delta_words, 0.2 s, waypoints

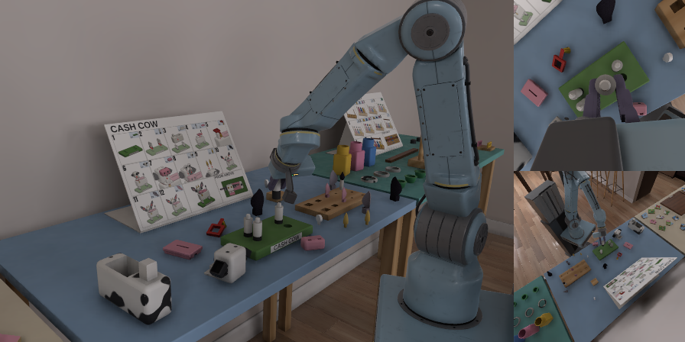R 47 319 1014, -24 78 57, 92 0 39, 19. Base. Camera 461, 0 27 96, 100 -2 0

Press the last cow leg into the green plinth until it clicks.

R right 25 down 32 away 13 tipaway 1 cw 5 tipleft 1 close 10 B500500500
